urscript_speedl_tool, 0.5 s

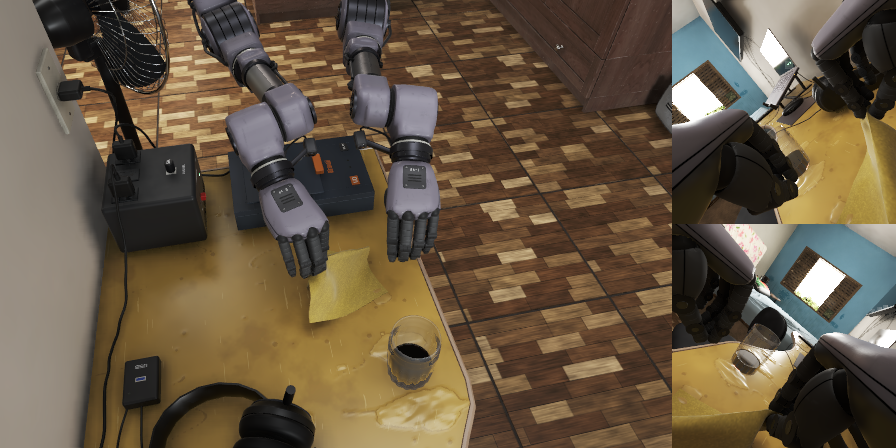R -28 632 483, 19 93 -32, 46 -37 -80, 0, tips 15 30 123, 20 44 123, 5 45 125, -11 47 121, -28 48 109. L 91 632 510, -2 93 -37, 7 38 92, 0, tips 15 -41 124, 21 -53 126, 5 -52 125, -11 -51 122, -29 -52 109. Base. Camera 733, 0 74 67, 100 0 0

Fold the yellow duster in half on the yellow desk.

speedl(in_tool([-0.001, -0.005, -0.002, 0.02, 0.00, 0.00]), a=5) # right
rq_move(253) # right
set_thumb([0.000, 0.000, 0.000]) # right
set_index([0.000, 0.000, 0.000]) # right
set_middle([0.000, 0.000, 0.000]) # right
set_ring([0.000, 0.000, 0.000]) # right
set_little([0.000, 0.000, 0.000]) # right
speedl(in_tool([0.002, 0.003, 0.000, -0.02, 0.00, 0.00]), a=5) # left
rq_move(255) # left
set_thumb([0.001, -0.005, -0.001]) # left
set_index([-0.001, 0.002, -0.001]) # left
set_middle([0.000, 0.000, 0.000]) # left
set_ring([0.001, -0.004, 0.000]) # left
set_little([-0.001, -0.003, 0.000]) # left
set_base([0.000, 0.000, 0.000])
